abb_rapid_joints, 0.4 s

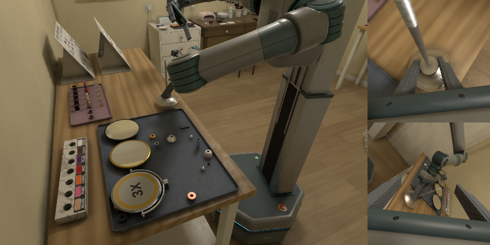R joints 75 86 -84 107 -22 73 -143, 435 -334 307, -10 94 -33, 61 32 72, 128. L joints 75 12 -105 116 -147 75 84, 534 -107 60, 49 -30 -82, -52 -85 0, 45. Torso joints 744. Base. Camera 561 920 614, -9 -81 -58, -99 11 0
T_ROB_R: MoveAbsJ [75.3,85.5,-84.1,106.7,-21.8,72.9,-142.8], vmax, fine, tool0;
T_ROB_R: g_MoveTo 128.0;
T_ROB_L: MoveAbsJ [74.8,11.8,-105.3,116.2,-147.2,74.6,84.5], vmax, fine, tool0;
T_ROB_L: g_MoveTo 44.6;
Set_torso [744.0];
Set_base [0.0,0.0,0.0];

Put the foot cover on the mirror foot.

T_ROB_L: MoveAbsJ [74.6,11.9,-105.3,116.1,-147.4,74.5,84.4], vmax, fine, tool0;
T_ROB_L: g_MoveTo 59.6;
